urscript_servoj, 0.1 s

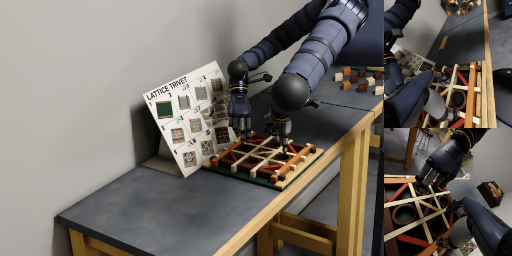R joints 50 18 -83 91 75 -55 -42, 384 80 88, 2 0 -100, -28 96 0, 69, tips 15 5 125, 23 89 126, 6 88 125, -10 40 66, -21 39 60. L joints 41 65 -99 133 25 -33 17, 248 127 87, -1 -2 -100, -32 95 -2, 68, tips 15 -5 124, 24 -88 126, 6 -88 126, -10 -40 66, -21 -39 59. Torso joints 885. Base. Camera -2 1783 866, 29 -87 -39, -95 -29 -6
servoj([0.8753, 0.3088, -1.4466, 1.5957, 1.3031, -0.9574, -0.7264]) # right
rq_move(72) # right
set_thumb([0.015, 0.005, 0.125]) # right
set_index([0.023, 0.089, 0.126]) # right
set_middle([0.006, 0.088, 0.125]) # right
set_ring([-0.010, 0.040, 0.066]) # right
set_little([-0.021, 0.039, 0.060]) # right
servoj([0.7139, 1.1276, -1.7265, 2.3225, 0.4350, -0.5684, 0.2935]) # left
rq_move(74) # left
set_thumb([0.015, -0.005, 0.124]) # left
set_index([0.024, -0.088, 0.126]) # left
set_middle([0.006, -0.088, 0.126]) # left
set_ring([-0.010, -0.040, 0.066]) # left
set_little([-0.021, -0.039, 0.059]) # left
set_torso([0.885])
set_base([0.000, 0.000, 0.0000])

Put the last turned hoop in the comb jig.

servoj([0.8745, 0.3177, -1.4462, 1.6072, 1.3020, -0.9584, -0.7237]) # right
rq_move(65) # right
set_thumb([0.015, 0.000, 0.125]) # right
set_index([0.023, 0.093, 0.126]) # right
set_middle([0.006, 0.093, 0.125]) # right
set_little([-0.022, 0.040, 0.059]) # right
servoj([0.7257, 1.1351, -1.7336, 2.3220, 0.4512, -0.5598, 0.2788]) # left
rq_move(67) # left
set_thumb([0.015, -0.001, 0.124]) # left
set_index([0.024, -0.093, 0.126]) # left
set_middle([0.006, -0.093, 0.126]) # left
set_little([-0.021, -0.039, 0.060]) # left
set_base([0.000, 0.000, -0.0002])
